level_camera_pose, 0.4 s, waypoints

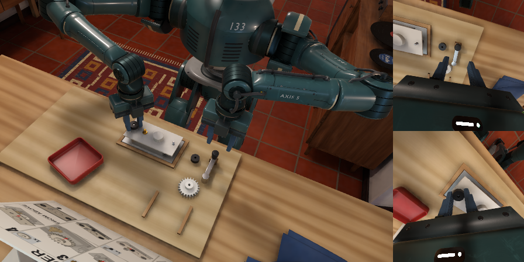R -114 675 565, 0 100 0, 87 0 49, 26. L 128 605 466, 0 100 0, 92 0 -39, 45. Base. Camera 737, 8 77 63, 99 -11 0
R472669391500600500587500549026 L532651367500600500592500461045 B500500500

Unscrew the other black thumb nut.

R472669391500600500587500549041
